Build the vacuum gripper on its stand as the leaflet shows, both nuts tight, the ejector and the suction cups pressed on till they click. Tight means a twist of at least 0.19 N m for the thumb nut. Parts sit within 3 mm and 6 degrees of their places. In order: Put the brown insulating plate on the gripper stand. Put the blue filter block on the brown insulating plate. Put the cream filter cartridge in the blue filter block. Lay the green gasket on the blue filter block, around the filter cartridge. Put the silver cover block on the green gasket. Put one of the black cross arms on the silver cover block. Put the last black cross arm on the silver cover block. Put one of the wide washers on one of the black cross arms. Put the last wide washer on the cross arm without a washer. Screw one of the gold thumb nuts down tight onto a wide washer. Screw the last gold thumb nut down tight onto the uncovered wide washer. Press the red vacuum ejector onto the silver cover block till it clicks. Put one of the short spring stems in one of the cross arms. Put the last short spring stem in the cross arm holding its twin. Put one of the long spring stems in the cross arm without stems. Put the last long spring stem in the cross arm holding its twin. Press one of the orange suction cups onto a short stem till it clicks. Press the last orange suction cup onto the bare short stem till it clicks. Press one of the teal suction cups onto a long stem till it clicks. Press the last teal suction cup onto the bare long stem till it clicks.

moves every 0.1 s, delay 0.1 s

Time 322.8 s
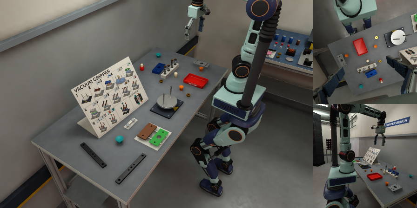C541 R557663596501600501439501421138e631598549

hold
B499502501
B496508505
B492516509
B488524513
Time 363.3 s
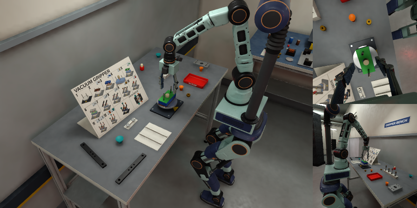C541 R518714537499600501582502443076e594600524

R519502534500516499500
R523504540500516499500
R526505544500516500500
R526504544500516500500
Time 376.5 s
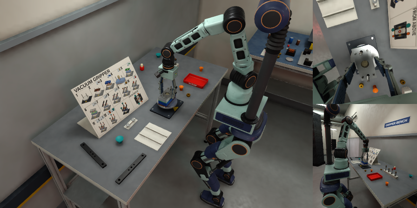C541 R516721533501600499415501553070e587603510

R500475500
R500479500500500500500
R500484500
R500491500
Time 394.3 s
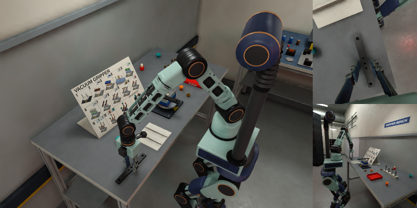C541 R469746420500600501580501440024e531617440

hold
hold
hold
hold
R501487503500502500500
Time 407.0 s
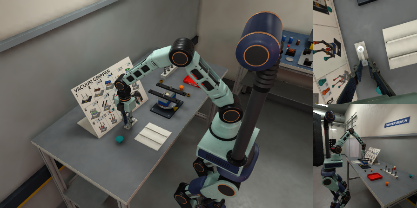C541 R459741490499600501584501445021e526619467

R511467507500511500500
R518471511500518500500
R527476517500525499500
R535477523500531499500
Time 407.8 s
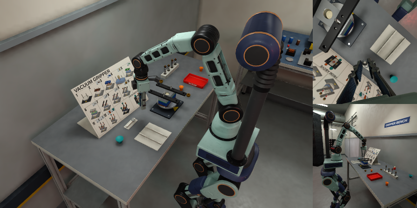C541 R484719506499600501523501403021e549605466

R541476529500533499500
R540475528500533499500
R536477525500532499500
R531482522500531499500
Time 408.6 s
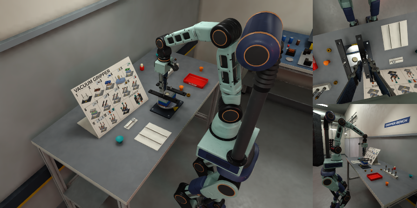C541 R509709524500600500448500415021e564600467

R502511501
hold
hold
R499502500
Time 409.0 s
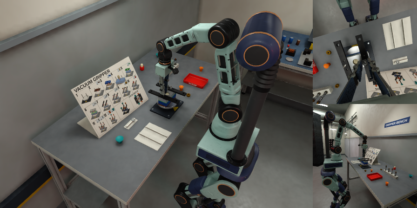C541 R510712524501600501446501416021e563600467

R498504500
R498505500
R500505500
R501505500e495501498
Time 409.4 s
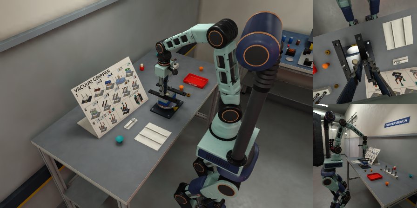C541 R510714524501600501447501415021e561601467

R500505500
R500504500500500500500
hold
R500500500
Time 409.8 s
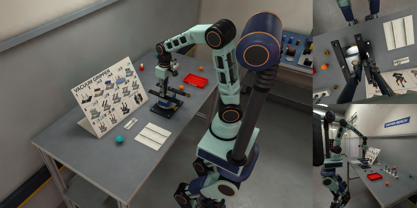C541 R510715524501600501447501416021e560601467

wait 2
R500503500
R500507500
hold
R500502500500500500515
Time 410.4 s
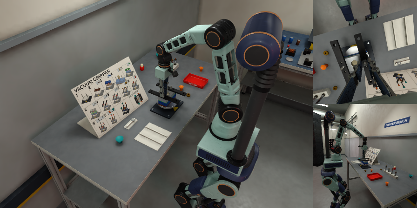C541 R510717524501600501446501416021e559601467

hold
R499500500
hold
hold
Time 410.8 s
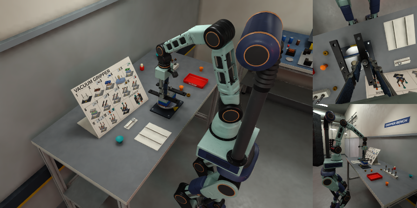C541 R509717524501600501446501416036e559602467

hold
R498488499500497500500
R494478497500494500500
R488480493500489500500
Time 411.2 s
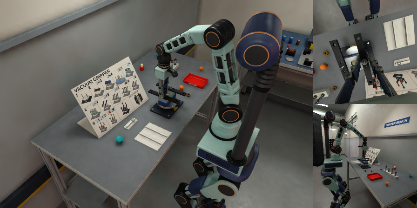C541 R509714524501600501449501414036e561601467

R481489490500483500500
R471497485500476500500
R463503481500471500500
R459506478500469500500
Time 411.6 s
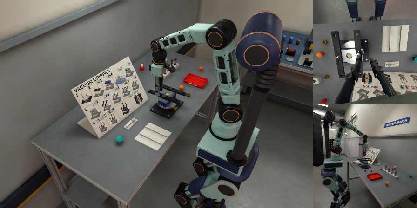C541 R499710518500600501477501403036e557602466

R460507478500469500500
R460507477500469500500
R461508478500469501500
R467510483499469501500
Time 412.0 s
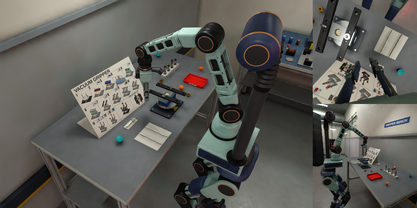C541 R481713508501600501524501403036e546606466

R473513486499470501500
R475522487500476501500
R476531486500481501500
R481538490500486501500e475516500
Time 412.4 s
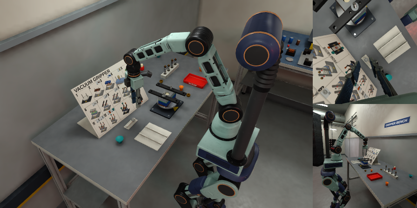C541 R469721502500600501561500420036e537611468

R489540495500489501500
R496531498500493501500
R500520500500497501500
R500510500
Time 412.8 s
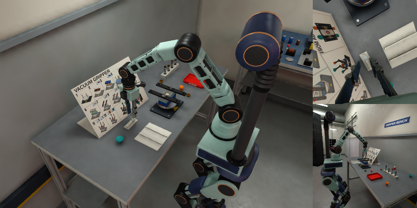C541 R465735500500600501572500430036e529617469

hold
R500500500500500500500
hold
R501501500
R503507499
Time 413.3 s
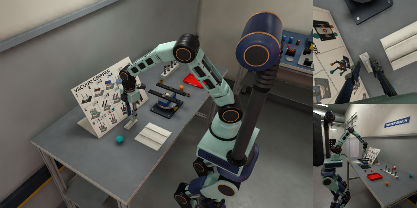C541 R464737500499600501572501430036e529617469

R505513499
R503515500
R501513501
R500507500
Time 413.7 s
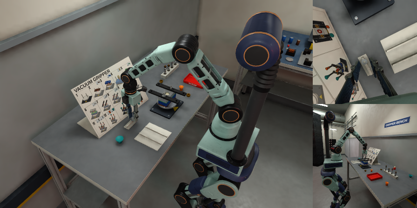C541 R466742500499600501572501430036e527619470

hold
hold
R500500501500500500464
hold
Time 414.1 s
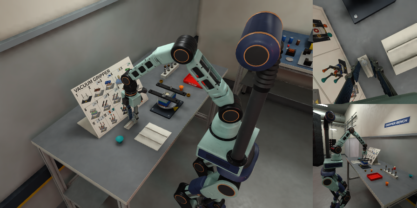C541 R466743500499600501572501430036e527619470

hold
hold
hold
hold
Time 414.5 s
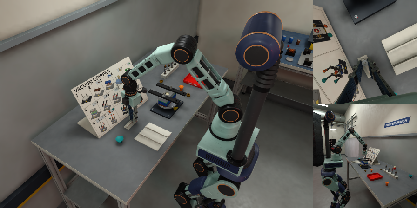C541 R466744500499600501572501430020e527619470

hold
hold
R500488500500501500500
R500475501500503500500
R505462503500505500500
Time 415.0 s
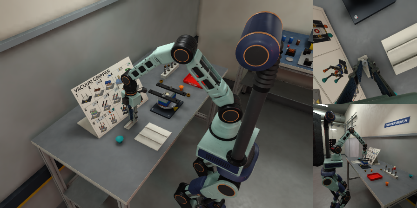C541 R466740500499600501571501430020e530617469

R510456507500508500500
R516458513500511499500
R520467516500513499500
R521476517500517499500
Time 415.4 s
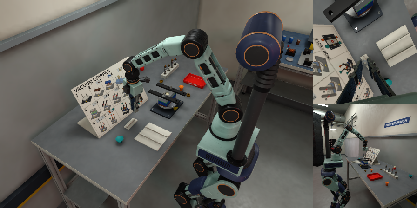C541 R471722504499600501561501421020e540609468

R522483517500522499500
R526488520500524499500
R533489524500524500500
R538489528500524500500
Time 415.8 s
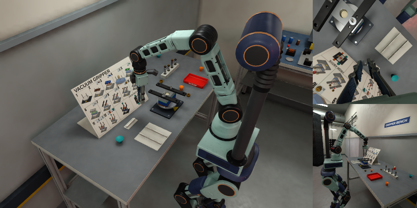C541 R482715512500600501531501405020e548605468

R539489529500524500500
R539489530500524499500e515494501
R540488530500524499500
R539488529500524499500
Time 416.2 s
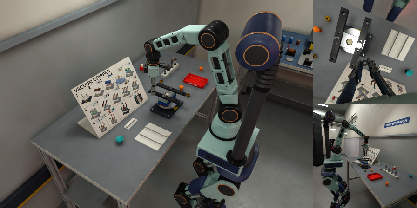C541 R499710525500600501495501400020e556602469

R539489529500524499500
R535490526500524499500
R528493521500522500500
R521502516500516500500
